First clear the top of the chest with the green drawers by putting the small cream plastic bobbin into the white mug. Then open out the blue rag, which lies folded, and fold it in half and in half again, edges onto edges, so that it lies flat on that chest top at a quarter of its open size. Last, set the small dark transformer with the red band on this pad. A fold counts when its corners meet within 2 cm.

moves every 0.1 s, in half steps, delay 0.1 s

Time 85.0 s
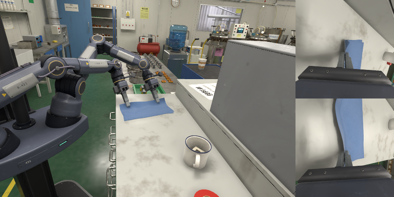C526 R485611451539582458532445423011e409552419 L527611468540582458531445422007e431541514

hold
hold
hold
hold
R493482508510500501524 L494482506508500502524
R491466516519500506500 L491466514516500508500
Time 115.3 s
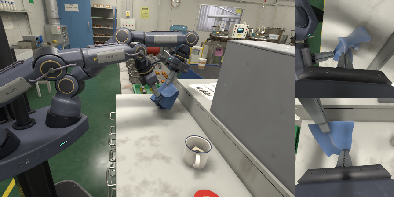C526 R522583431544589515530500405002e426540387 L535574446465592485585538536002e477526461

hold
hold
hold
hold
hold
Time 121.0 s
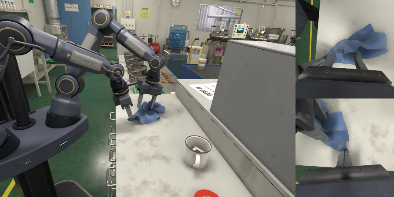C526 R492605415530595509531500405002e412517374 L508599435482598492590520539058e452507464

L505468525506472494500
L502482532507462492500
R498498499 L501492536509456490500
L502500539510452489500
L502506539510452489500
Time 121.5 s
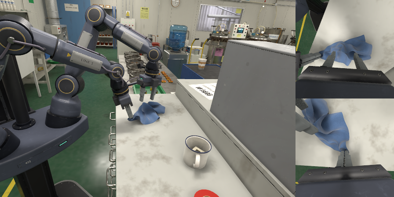C526 R492605415530595509531500405002e412517374 L509595442490599494575511565058e447505464

L505518544509456490500
L505528548507460492500
L505534544506468494500
L503532535506476494500
L502518520504486495500
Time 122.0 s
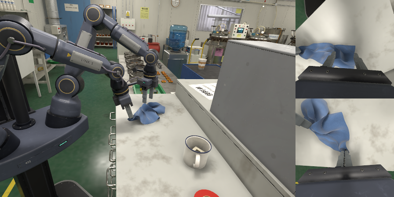C526 R492605415530595509531500405002e412517374 L511603454499600500546500589058e445504465

hold
hold
hold
L492514499
L490530499500502500500
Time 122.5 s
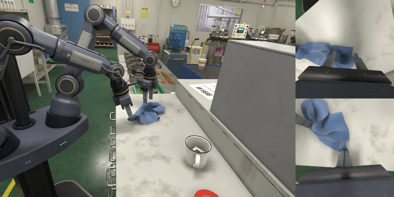C526 R492605415530595509531500405002e412517374 L511605455500600501544499590058e445504465

L490536499
L492532498
L496528499498500499500
L498524499
L498514499
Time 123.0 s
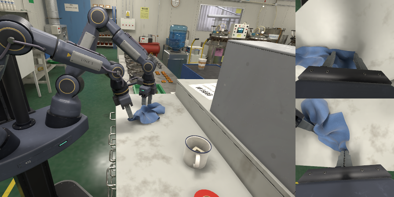C526 R492605415530595509531500405002e412517374 L510613455500600500545500589058e449506465

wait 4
L496500499
L496502499
hold
L498502499
hold
hold
L496502499502500501490
L498502499502500501490
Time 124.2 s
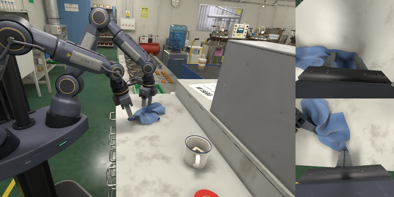C526 R492605415530595509531500405002e412517374 L510614455500600500545500589058e450506465

L498502499500500500490
L498504499500500500490
L496502501500500500490
L496502499500500500490
L498504499500500500490
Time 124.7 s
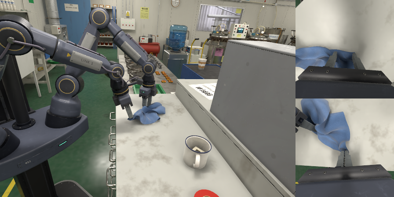C526 R492605415530595509531500405002e412517374 L510614455500600499545501589045e450506465

L498502499502500501490
L497502501502500501490
L497504501500500500490
L497504501500500500490
L496502501501500498490
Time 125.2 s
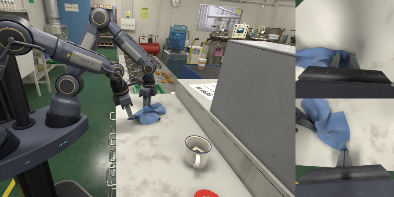C526 R492605415530595509531500405002e412517374 L511614455500600499545501589030e450506465

L496502501503500499490
L497504501502500501490
L497504501500500500490
L497502501500500500491
L496502501502500501493
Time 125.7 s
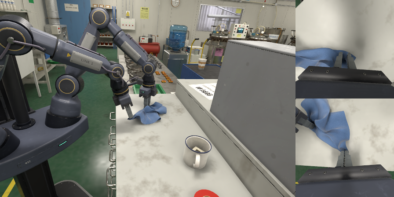C526 R492605416530595509531500405002e412517374 L510614455500600499545501589013e450506465

L497502501502500501494
L497502503500500500494
L497504503500500500495
L497504501502500501495
hold
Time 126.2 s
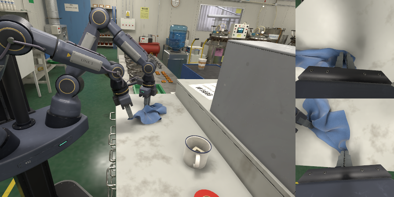C526 R492605416530595509531500405002e412517374 L510614455500600499545501589010e450506465

hold
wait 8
L496498501
L496492501
L497480501
L497468501
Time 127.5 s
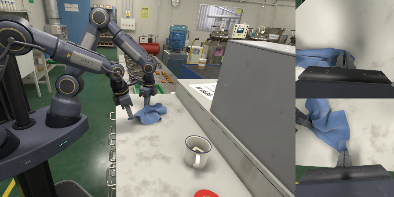C526 R492605415530595509531500405002e412517374 L510613455499600500545501589007e449506465

L497462501
L496464501
L497478501
hold
hold
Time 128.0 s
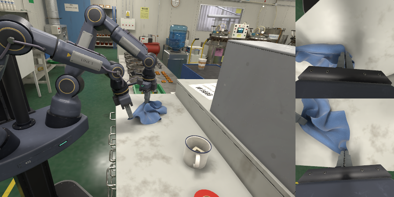C526 R492605415530595509531500405002e412517374 L510606455500600500545500589003e445504465

hold
R497494501508504509500 L496492499501498498500
R499488504517510518500 L495486496501496498500
R499484502524512525500 L496482492501496498500
R499482502524514525500 L496480492
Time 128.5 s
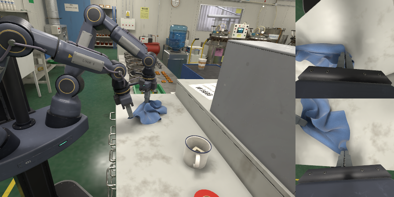C526 R492604416522596515526509404002e416519370 L510604455500600500543500590003e444504464

R499472502518520521500 L501470490
R498460499515528513500 L504460487500504500500
R499450496511534510500 L509448486500508500500
R499444491508536507500 L509444484500512500500
R498442493507536504500 L514442483500512500500
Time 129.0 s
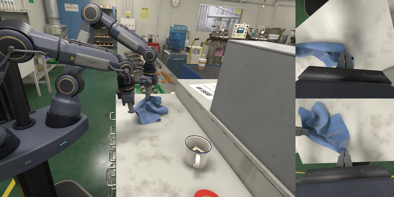C526 R493595416513596526501526403002e416519367 L512595452500600500546500589003e441502464

R498446493505536504500 L512446483500510500500
R501452492504532506500 L511452487500508500500
R500460494505526504500 L508462488500508500500
R497476495504516501500 L504476493
L499490497500502500500
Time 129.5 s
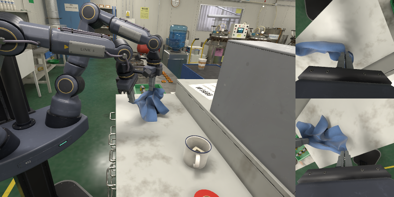C526 R493582414517595526473530408002e412515367 L515583448500600500554500584003e441502463

hold
hold
hold
hold
hold
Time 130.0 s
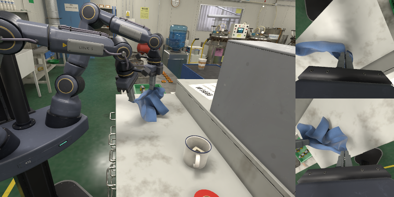C526 R493582414517595526472530409002e412515367 L515582448500600500554500584003e441502463

hold
hold
R502480492504512501500 L509480484499508497500
R507462485506526500500 L523460470499516496500
R509446478509536499500 L531446457500520494500
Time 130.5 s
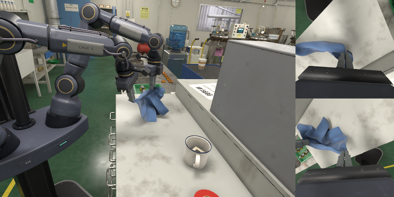C526 R494580413518595527467531411002e411514367 L517580446501600500557500582003e442503463

R509444478511538497500 L532442454501522492500
R509440478511540497500 L534440454501524492500
R512440477511540497500 L535440452500524494500
R514444475511538497500 L535444452500522494500
R516446471511538497500 L538446449501522492500
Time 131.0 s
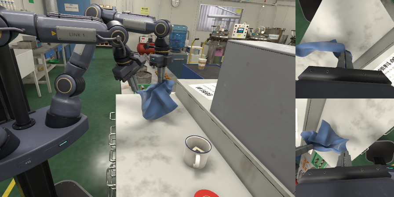C526 R498565407529592527439540431002e406510365 L527565435507600499572496569003e449505460

R519448468509534497500 L539448445499522491500
R519452466506528494500 L540450444497520489500
R523456463503524490500 L541454440496518486500
R524458464501520490500 L539460439494518485500
R528460461499518489500 L540460435494518485500
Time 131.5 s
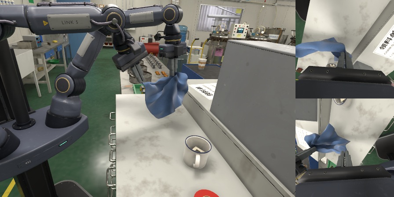C526 R504553398541588524426547452002e404509365 L538552420516599495583489555003e459509454

R528462459499518489500 L542462436494518485500
R528462459499520489500 L542462436494518485500
R528462461501520490500 L541462438495516484500
R521470467501516492500 L532468447496512486500
R514476475500510494500 L523476461497510491500
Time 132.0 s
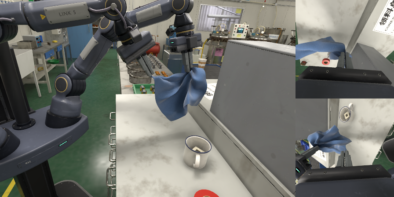C526 R512543388552584516423554465002e406511365 L550543404527596487589481542003e469514443

R506486487499506496500 L511486478497506495500
hold
hold
hold
hold
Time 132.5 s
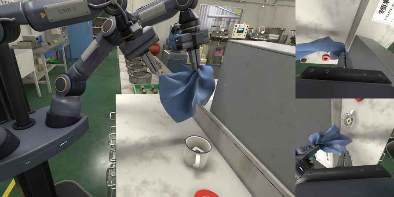C526 R514541386554583514423556468002e407511365 L552541400529595485590479539003e470515441

hold
hold
hold
hold
hold
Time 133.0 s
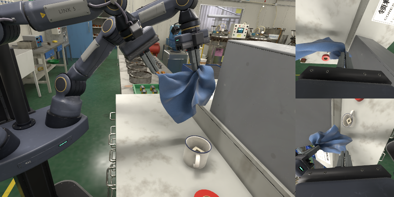C526 R514541386554583514423556468002e407511365 L552541400529595485590478539003e470515441

hold
hold
hold
hold
hold
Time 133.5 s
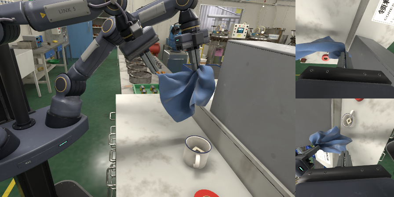C526 R514541386554583514423556468002e407511365 L552541400529595485590478539003e470515441

hold
hold
hold
hold
hold
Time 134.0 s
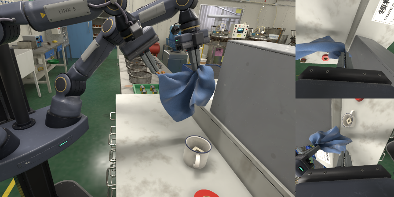C526 R514541386554583514423556468002e407511365 L552541400529595485590478539003e470515441

hold
hold
hold
R492490512503500499500 L481500519499504504500
R487482527503500497500 L464506539499506508500
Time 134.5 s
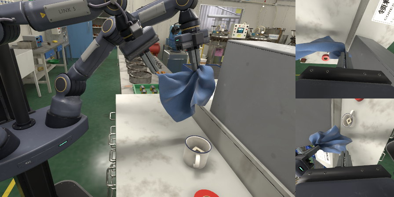C526 R514541386554583514423556468002e406511365 L552541401528595485590480538003e470515442

R480474542506500496500 L452508556499508510500
R477474543506500496500 L447510560498510512500e469484555
R479472544506500496500 L446510562498510514500e468486553
R481470544506500496500 L446512562499510515500e469486544
R479470544506500496500 L448512563499510515500
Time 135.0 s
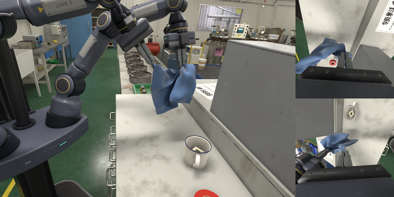C526 R510534398557580518425560471002e403509369 L539544417516597482595490531003e460510456

R477472543506498496500 L445510564499510515500
R479472546506498496500 L445510564498508514500
R482472542506500496500 L448510561498508514500
R484478535505500497500 L458508550500508513500
R487484525503500497500 L467506537501506509500
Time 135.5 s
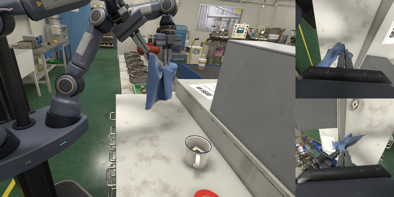C526 R505528408560577521428563473002e400508372 L527547431504598479597501524003e451506463

R492490512 L481502519
R492494504 L492498506499500502500
L496498499
hold
hold
